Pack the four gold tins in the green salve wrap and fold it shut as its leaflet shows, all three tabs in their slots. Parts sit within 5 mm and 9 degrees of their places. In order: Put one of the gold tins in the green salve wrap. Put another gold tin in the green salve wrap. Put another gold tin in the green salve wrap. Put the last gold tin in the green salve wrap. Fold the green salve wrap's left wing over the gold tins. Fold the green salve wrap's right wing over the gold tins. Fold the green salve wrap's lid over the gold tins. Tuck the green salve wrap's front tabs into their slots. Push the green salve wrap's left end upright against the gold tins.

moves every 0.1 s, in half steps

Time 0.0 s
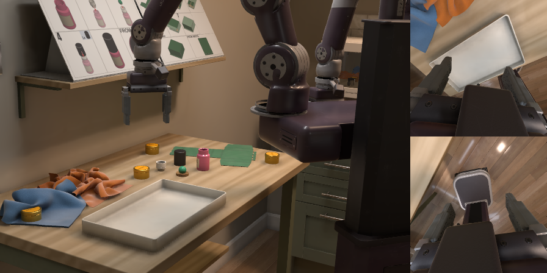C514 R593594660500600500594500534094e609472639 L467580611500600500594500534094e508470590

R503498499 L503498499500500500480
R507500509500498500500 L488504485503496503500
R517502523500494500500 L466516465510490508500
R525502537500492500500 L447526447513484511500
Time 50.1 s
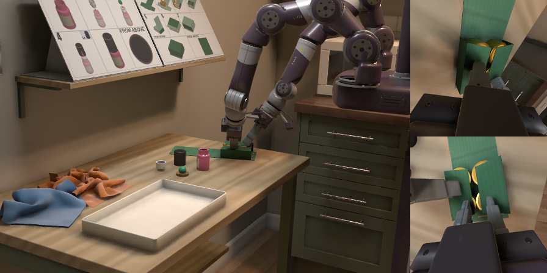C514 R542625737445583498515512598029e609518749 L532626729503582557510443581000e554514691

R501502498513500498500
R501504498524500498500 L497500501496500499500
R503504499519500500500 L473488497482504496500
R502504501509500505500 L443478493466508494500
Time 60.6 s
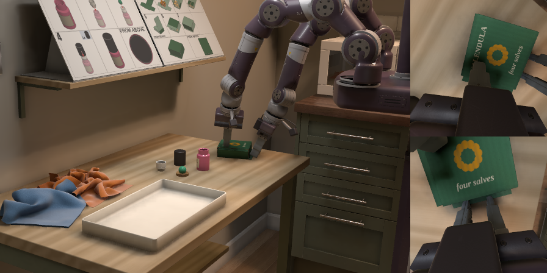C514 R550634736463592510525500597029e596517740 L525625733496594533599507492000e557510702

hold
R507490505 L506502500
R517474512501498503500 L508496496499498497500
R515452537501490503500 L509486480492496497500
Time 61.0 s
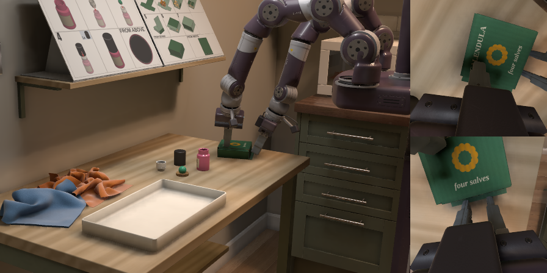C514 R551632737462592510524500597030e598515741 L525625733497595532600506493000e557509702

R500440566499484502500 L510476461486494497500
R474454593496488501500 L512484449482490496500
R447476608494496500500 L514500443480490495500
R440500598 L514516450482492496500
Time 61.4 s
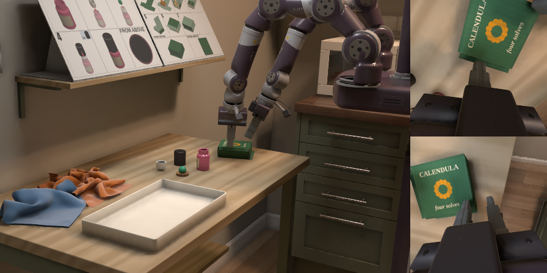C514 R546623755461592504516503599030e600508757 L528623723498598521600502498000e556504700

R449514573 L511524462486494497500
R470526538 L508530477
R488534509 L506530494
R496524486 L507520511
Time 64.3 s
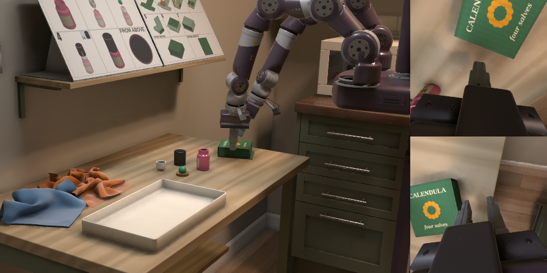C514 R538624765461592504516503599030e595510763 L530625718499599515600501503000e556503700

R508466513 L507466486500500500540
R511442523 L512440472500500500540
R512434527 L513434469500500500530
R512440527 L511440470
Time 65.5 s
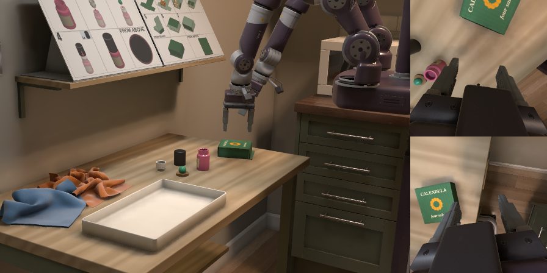C514 R540605774461592503516503599070e598492769 L532606709499599515600501503070e563487692

hold
hold
hold
hold
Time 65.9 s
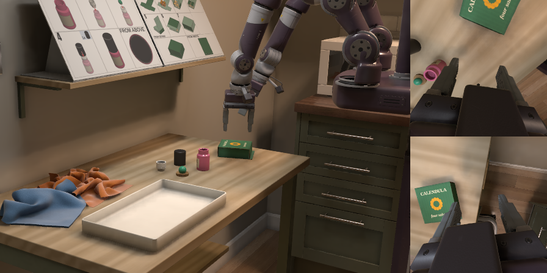C514 R540605774461592503516503599070e599492769 L532606709499599515600501503070e563487692

hold
hold
hold
hold
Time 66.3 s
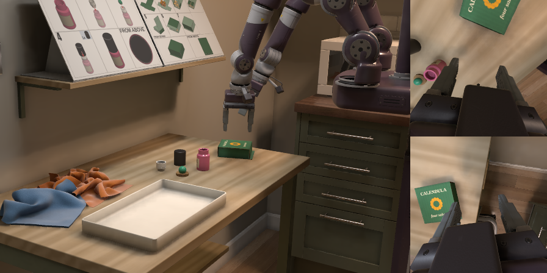C514 R540605774461592503516503599070e599492769 L532606709499599515600501503070e563487692

done
